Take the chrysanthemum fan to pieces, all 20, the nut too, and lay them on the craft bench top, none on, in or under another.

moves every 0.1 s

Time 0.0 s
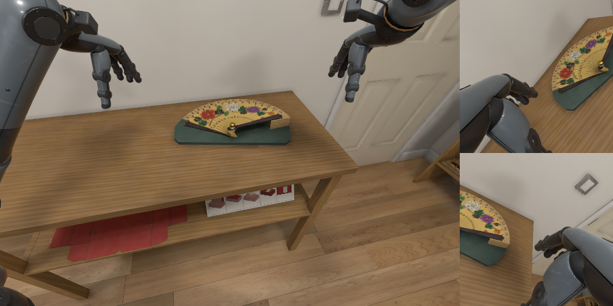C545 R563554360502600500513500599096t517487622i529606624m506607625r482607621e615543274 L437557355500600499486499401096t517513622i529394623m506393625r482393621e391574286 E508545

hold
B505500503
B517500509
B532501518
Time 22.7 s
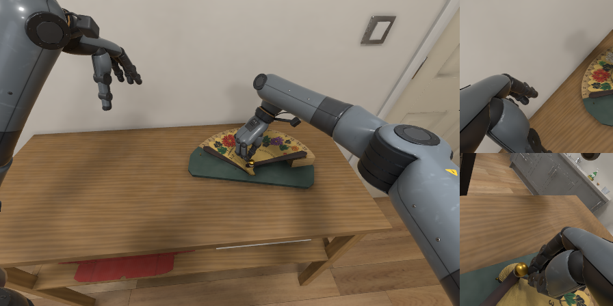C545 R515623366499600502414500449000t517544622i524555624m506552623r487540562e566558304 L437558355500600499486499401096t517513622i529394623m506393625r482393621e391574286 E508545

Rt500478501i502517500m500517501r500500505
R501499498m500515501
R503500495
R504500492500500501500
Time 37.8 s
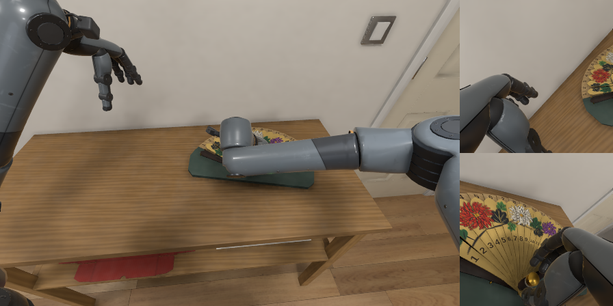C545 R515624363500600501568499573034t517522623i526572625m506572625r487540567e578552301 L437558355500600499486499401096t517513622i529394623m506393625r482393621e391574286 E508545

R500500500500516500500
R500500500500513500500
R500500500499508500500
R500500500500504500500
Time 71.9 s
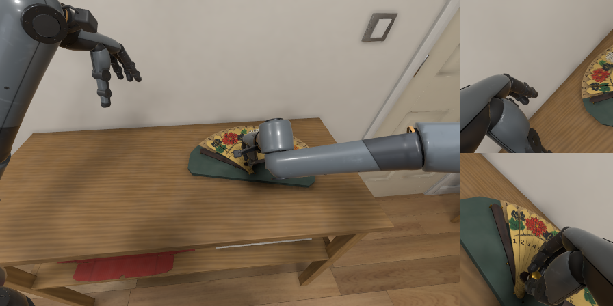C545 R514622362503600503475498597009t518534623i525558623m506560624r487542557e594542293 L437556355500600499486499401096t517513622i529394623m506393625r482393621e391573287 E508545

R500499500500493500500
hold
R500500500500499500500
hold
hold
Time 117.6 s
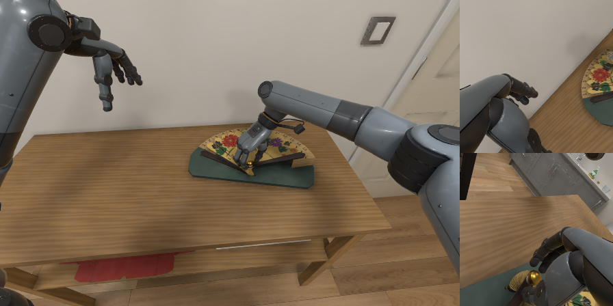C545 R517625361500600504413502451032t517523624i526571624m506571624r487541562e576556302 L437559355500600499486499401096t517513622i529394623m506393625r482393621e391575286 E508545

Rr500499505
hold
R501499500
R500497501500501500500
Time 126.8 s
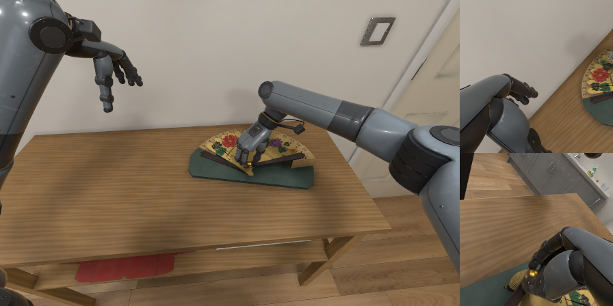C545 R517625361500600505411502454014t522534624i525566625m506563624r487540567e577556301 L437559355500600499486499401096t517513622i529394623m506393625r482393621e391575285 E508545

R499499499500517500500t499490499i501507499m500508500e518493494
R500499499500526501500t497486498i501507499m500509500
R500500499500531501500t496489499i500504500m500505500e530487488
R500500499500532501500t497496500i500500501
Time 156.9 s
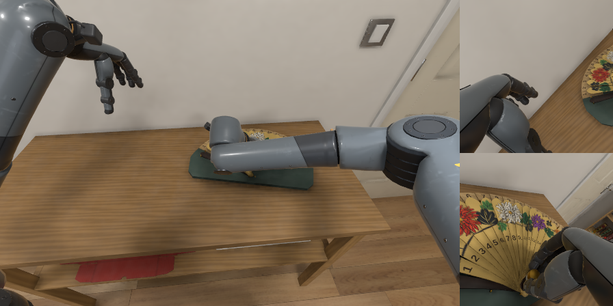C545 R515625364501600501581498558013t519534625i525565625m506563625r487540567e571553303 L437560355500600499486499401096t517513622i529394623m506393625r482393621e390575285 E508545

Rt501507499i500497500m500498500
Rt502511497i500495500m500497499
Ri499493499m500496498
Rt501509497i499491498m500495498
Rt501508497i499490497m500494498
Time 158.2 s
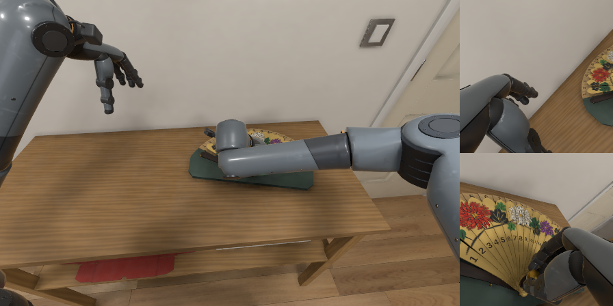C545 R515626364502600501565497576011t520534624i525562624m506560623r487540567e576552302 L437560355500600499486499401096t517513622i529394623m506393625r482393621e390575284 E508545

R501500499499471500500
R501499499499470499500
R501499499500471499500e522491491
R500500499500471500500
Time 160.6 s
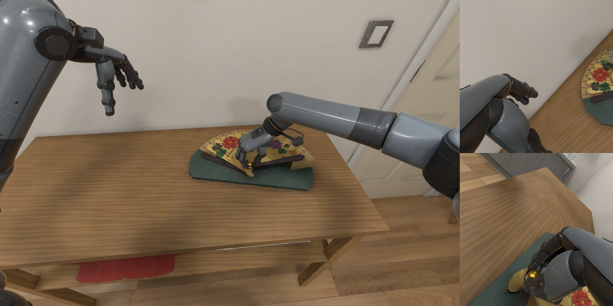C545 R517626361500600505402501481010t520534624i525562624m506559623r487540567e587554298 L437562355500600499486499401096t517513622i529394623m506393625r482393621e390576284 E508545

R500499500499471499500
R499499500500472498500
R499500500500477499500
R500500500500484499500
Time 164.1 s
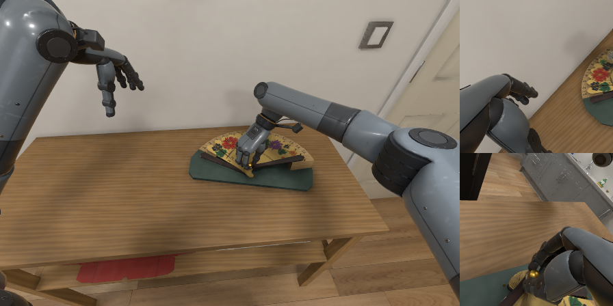C545 R517627362500600504418502443010t520534624i525562624m506560623r487540567e572558302 L437562355500600499486499401096t517513622i529394623m506393625r482393621e390577284 E508545

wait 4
R500501500
R500502499
hold
hold
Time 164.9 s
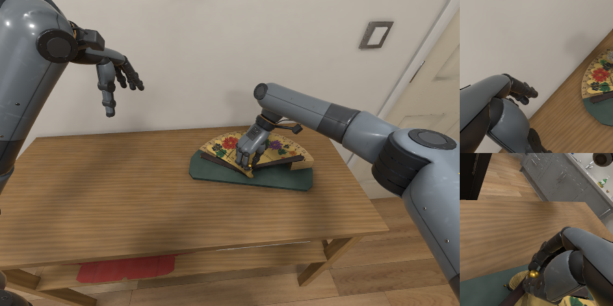C545 R517628361500600504418502443010t520534624i525562624m506559623r487540567e572559302 L437562355500600499486499401096t517513622i529394623m506393625r482393621e390577284 E508545

hold
Rt499501500i500501500m500501501
Rt500501500i500499500m500499500
R500499499t500499500i500501500m500501500
R500498499t500499500i500501500m500501500
R500498499500507500500t500498500i500502500m500502500
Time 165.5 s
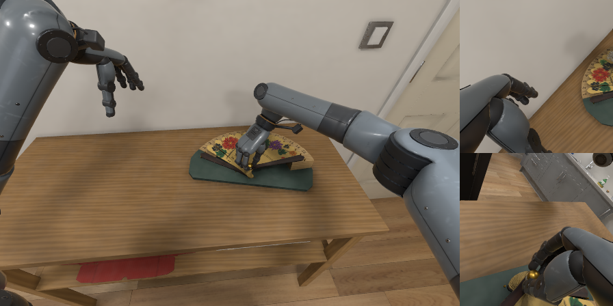C545 R517627361500600504417502444014t520532624i525564625m506561624r487540567e572559302 L437562355500600499486499401096t517513622i529394623m506393625r482393621e390577284 E508545

R500498499500515500500t500497500i500503500m500503500
R501500499500524501500t499490499i501508500m500510500
R501500499501531501500t498491499i501506500
R501500499501534501500t497494500m500505501e534486487
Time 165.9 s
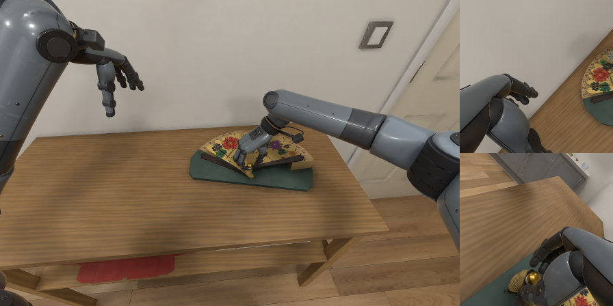C545 R517627361501600505402502480031t519523624i526571625m506571624r487540567e584557299 L437562355500600499486499401096t517513622i529394623m506393625r482393621e390576284 E508545

R500499499500534502500t498498500
R499499499500535502500
R499500500501534501500
R499500500501530501500m500501500e507470494
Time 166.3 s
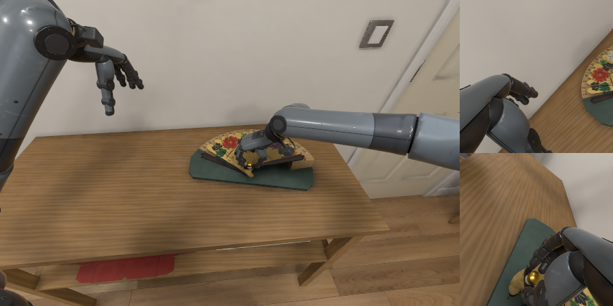C545 R516626361502600504405501530032t517522624i526571625m506570625r487540567e594548294 L437561355500600499486499401096t517513622i529394623m506393625r482393621e390576284 E508545

R499500500501527501500e497462498
R500499500500526501500
R500500499500524501500e501487497
R499501498500523501500e512514495
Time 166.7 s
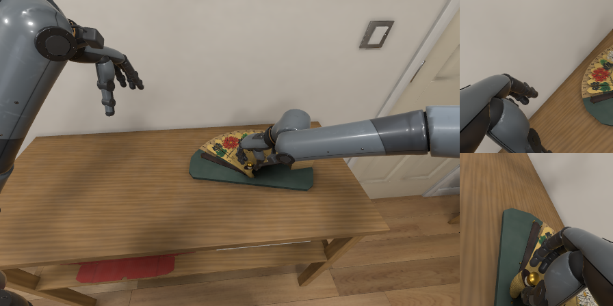C545 R515626361503600503422500563033t517522624i526571625m506571625r487540567e594536293 L437562355500600499486499401096t517513622i529394623m506393625r482393621e391576284 E508545

R500502499500525501500
R501500501501530501500
R500500501501534501500
R499499501501534501500
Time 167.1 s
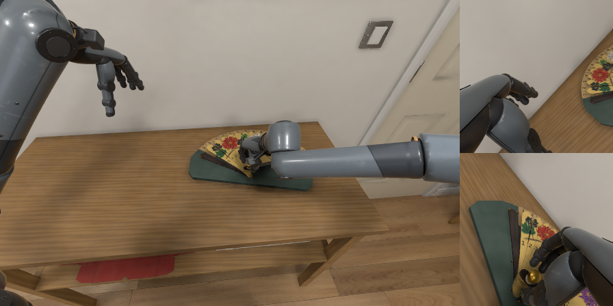C545 R515627362503600503458499591033t517522624i526571625m506571625r487540567e598547292 L437562355500600499486499401096t517513622i529394623m506393625r482393621e390576284 E508545

R498500501501534501500
R499500501501535501500e486512509
R500500500500535501500
R499500500500535500500
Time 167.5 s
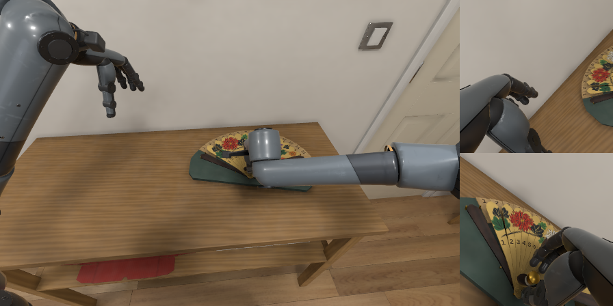C545 R515628363502600502510498600033t517522624i526571625m506571625r487540567e593554295 L437563355500600499486499401096t517513622i529394623m506393625r482393621e390577284 E508545

R499502500500535500500e475509513
R499501501500534500500
R499500501500534500500
R500500500500534500500e470505511
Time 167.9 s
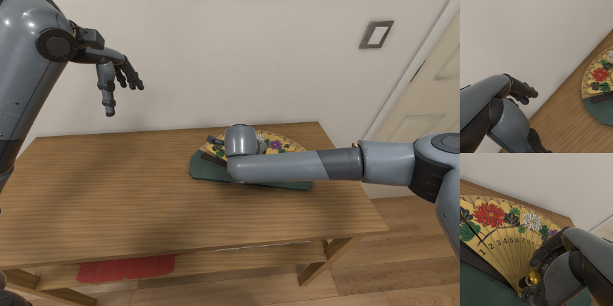C545 R515627364502600501558498582033t517522624i526571625m506571625r487540567e582558299 L437562355500600499486499401096t517513622i529394623m506393625r482393621e390576284 E508545

R500501500500532500500e471501510
R499500500500526500500
R499500500499517500500
hold
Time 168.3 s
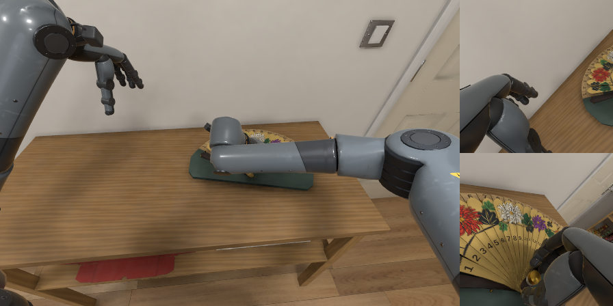C545 R515626364502600501581498558033t517522624i526571625m506571625r487540567e573559302 L437561355500600499486499401096t517513622i529394623m506393625r482393621e391576284 E508545

R501500499500502500500
hold
hold
Rt501512500i499492500m500491500
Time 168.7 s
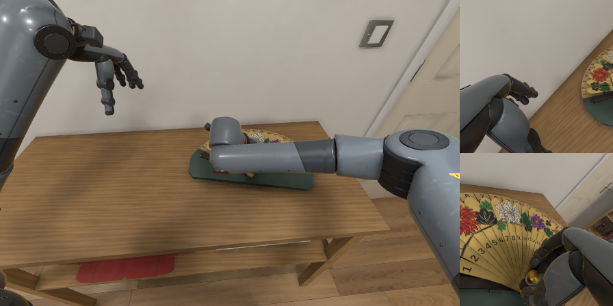C545 R515626364501600501582498558032t517523624i526571625m506571625r487540567e572559302 L437561355500600499486499401096t517513622i529394623m506393625r482393621e390576284 E508545

Rt502514500
Rm500492500
Rt501506500
Rt501507499i500498499
Rt501511498i500497499m500498498
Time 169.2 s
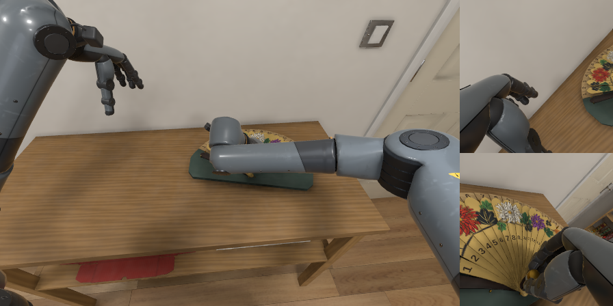C545 R515626364502600501582498558013t519534624i525564625m506563625r487540567e572559302 L437561355500600499486499401096t517513622i529394623m506393625r482393621e390576284 E508545

Rt502513497i500495499m500497498
R500500500t502514496i499494499m500496497
Rt502514495i499492499m500494497
Rt502512496i499490498m500493497
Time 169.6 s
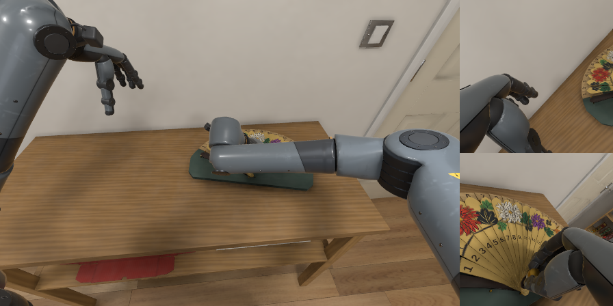C545 R515626364501600501582498558010t520538624i525565625m506563624r487540567e572559302 L437561355500600499486499401096t517513622i529394623m506393625r482393621e390576284 E508545

hold
hold
R499500498500494500500
R499500497500486499500
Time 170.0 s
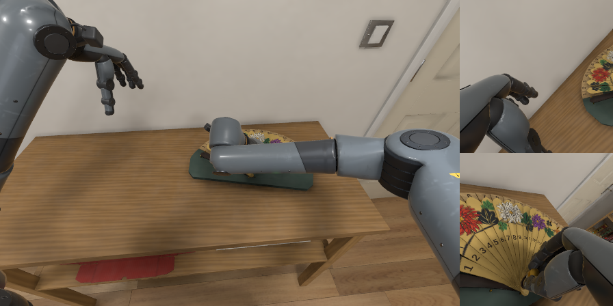C545 R515626364501600501579498561010t520537624i525564626m506562624r487540567e573559302 L437561355500600499486499401096t517513622i529394623m506393625r482393621e390576284 E508545

R500500497500479499500
R500500498499474500500
R501500499499471500500e524489493
R501500499500471499500
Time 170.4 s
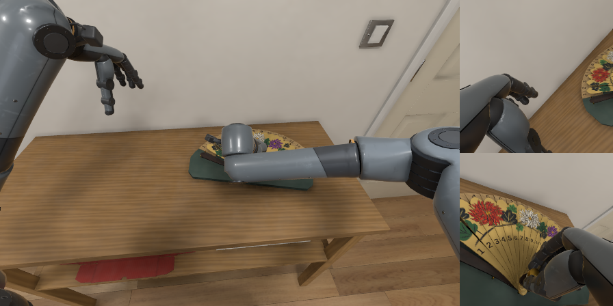C545 R514626363502600501552498585010t521537624i525564626m506562624r487540567e582555300 L437560355500600499486499401096t517513622i529394623m506393625r482393621e390576285 E508545

R501499499500471499500
R501499499499471500500
R502500499499470500500e521490489
R502499500500470500500
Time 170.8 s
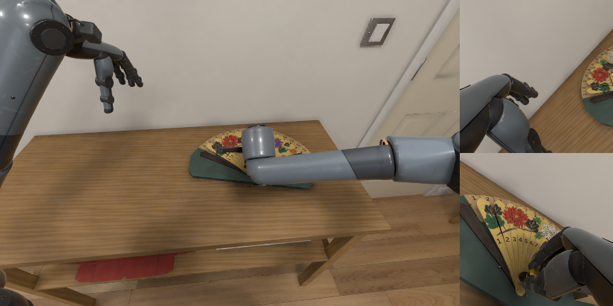C545 R515626362503600502509498600010t521537624i525564626m506562624r487540567e591551295 L437561355500600499486499401096t517513622i529394623m506393625r482393621e390576284 E508545

R501499500500471500500
R501501500500471499500
R502499501500471499500e511488492
R502499500499471500500 Le500500501
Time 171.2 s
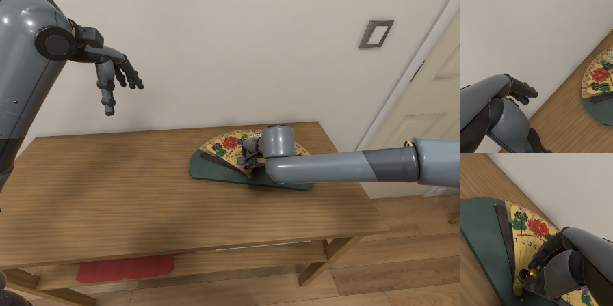C545 R515626361503600503466498594010t521537624i525564626m506561624r487540567e597547292 L437561355500600499486499401096t517513622i529394623m506393625r482393621e390576285 E508545

R501500500499470500500
R501500501499471500500t498500500i500499499m500500501
R501500500499474499500t498500499
R502500501500477499500m500501502
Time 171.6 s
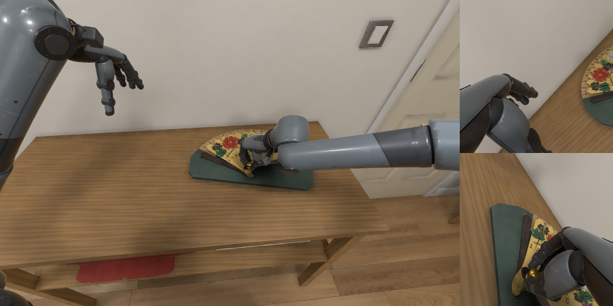C545 R516626361502600503429499571012t520535624i525565625m506562625r487540567e596539292 L437561355500600499486499401096t517513622i529394623m506393625r482393621e390576284 E508545

R502500502500478499500t499502498i500497498m500500501
R501499501500479499500t500504498i500495498m500499501e496502503
R500499500500479499500t500505498i499493498m500498499
R502499500499476499500
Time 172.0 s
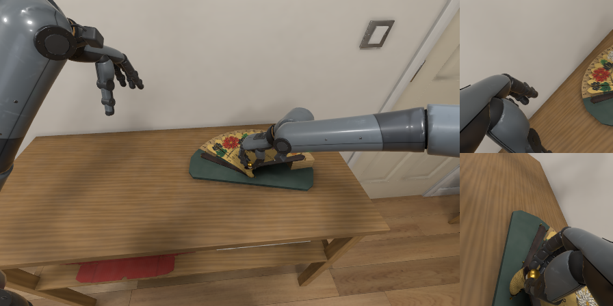C545 R517626361502600505411500545012t520535623i525563624m506562626r487540567e594539293 L437561355500600499486499401096t517513622i529394623m506393625r482393621e391576284 E508545

R501499500499472500500
R500499500500470500500t500503501i500500501m500500499 L500500500
R500499500500470499500t500505501m500500498
R499499501500470499500t500508500m500499498
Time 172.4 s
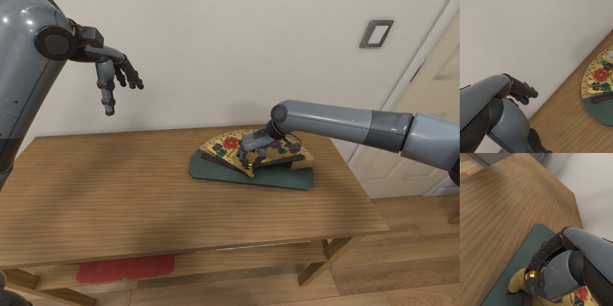C545 R517626361501600505400501503013t520534625i525564625m506563625r487540567e591551295 L437561355500600499486499401096t517513622i529394623m506393625r482393621e390576284 E508545

R499500502500470499500t500510499i500497500m500498498
R500500502500471499500t501510497i500495499m500496498e470509513
R500500501500471499500t500508497i499493498m500494499
R500500501500474498500
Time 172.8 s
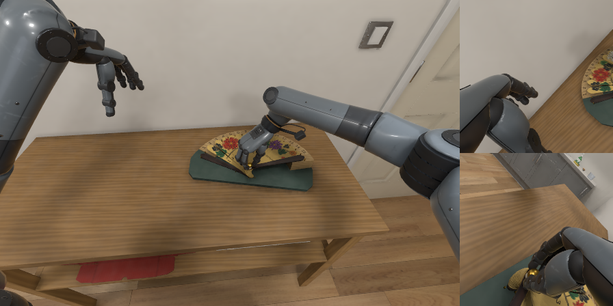C545 R518627362499600505409501460011t520537625i525565626m506563624r487540567e579557300 L437562355500600499486499401096t517513622i529394623m506393625r482393621e390576284 E508545

R500500500500480498500
R500499500500488499500
hold
hold
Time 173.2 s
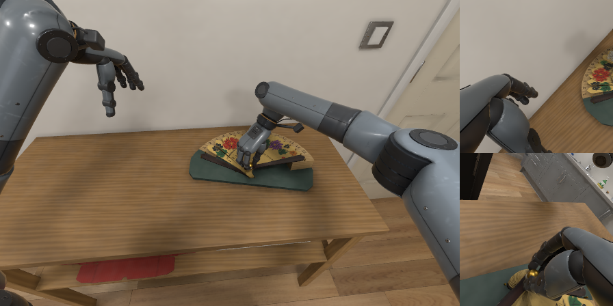C545 R518627362499600504418502442011t520535625i525564625m506562625r487540567e572559302 L437562355500600499486499401096t517513622i529394623m506393625r482393621e390576284 E508545

R501500500
hold
hold
R499499500
hold
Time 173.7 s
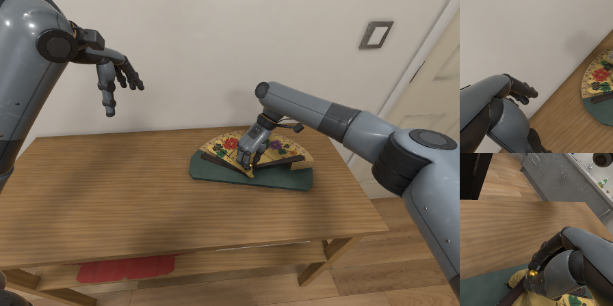C545 R518627362500600504418502442011t520535625i525564625m506562625r487540567e572559302 L437562355500600499486499401096t517513622i529394623m506393625r482393621e390576284 E508545

R500498500
R500497500
hold
R500499499
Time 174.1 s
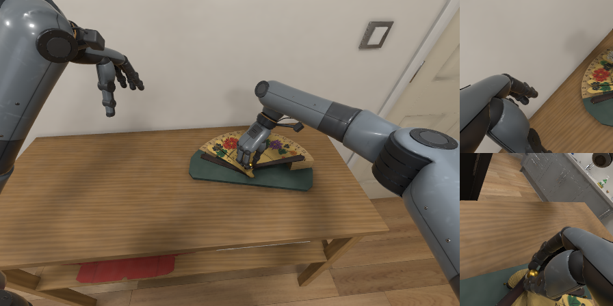C545 R518626362500600504418502442011t520535625i525564625m506562625r487540567e572558302 L437562355500600499486499401096t517513622i529394623m506393625r482393621e390576284 E508545

hold
hold
R500500499
R499501498
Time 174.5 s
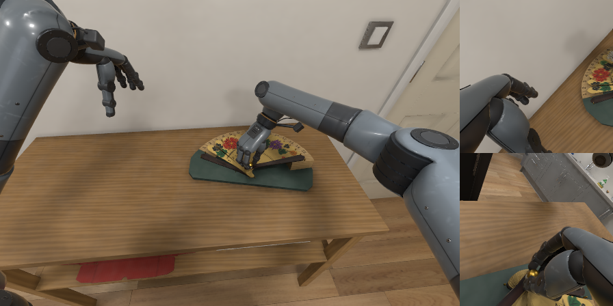C545 R518626362500600504418502442011t520535625i525563625m506562625r487540567e572558302 L437562355500600499486499401096t517513622i529394623m506393625r482393621e390576284 E508545

R499502498
R500502498
R500501499
hold
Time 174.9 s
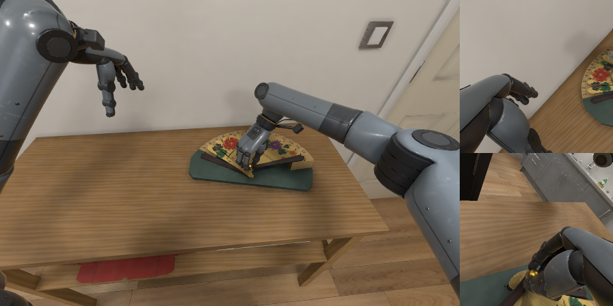C545 R518627361500600504418502442011t520535625i525563625m506562625r487540567e573559302 L437562355500600499486499401096t517513622i529394623m506393625r482393621e390576284 E508545

hold
Rt499501499i500499500m500499500
Ri500499500m500499500
R499500500t501500500i500501500m500501500
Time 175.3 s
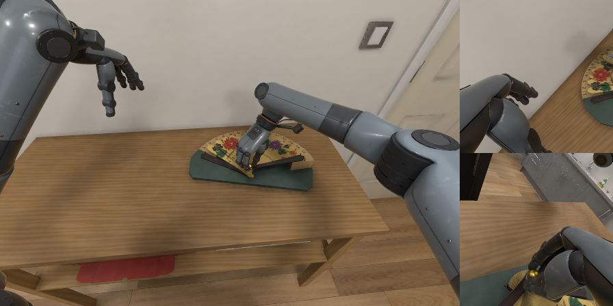C545 R518627361500600504418502442012t520534625i525564625m506562625r487540567e573559302 L437562355500600499486499401096t517513622i529394623m506393625r482393621e390576284 E508545

R499500500500501500500t501500500i500501500
R499499500500507500500t500499500i500502500m500502500
R499500499500515500500t500498500i500503500m500503500
R500500499500524501500t499494500i501505500m500506500
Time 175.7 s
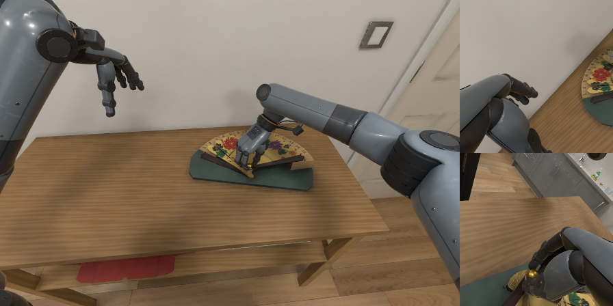C545 R517627361500600504412502452017t520532625i525566625m506564625r487540567e577559301 L437562355500600499486499401096t517513622i529394623m506393625r482393621e390576284 E508545

R501499499500531501500t498487499i501509500m500510500e534491488
R501499499501534501500t497489499i501506500m500507500
R499499500501534501500t498495499i500502499m500502500
R499500500501534501500i500498499
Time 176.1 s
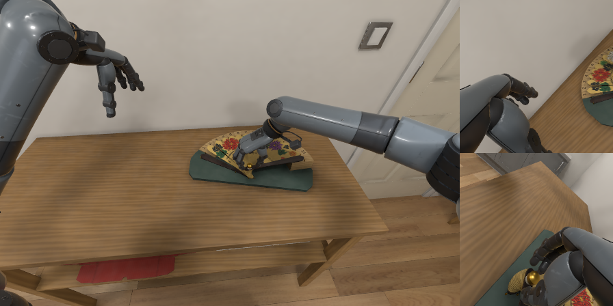C545 R516627361502600504400502499035t518521624i526573625m506573625r487540567e590555296 L437563355500600499486499401096t517513622i529394623m506393625r482393621e390577284 E508545

R500499500501534501500t499501500
R500500499501531502500t499501500e509469494
R499500499501528502500
R500499500500527501500e500477497
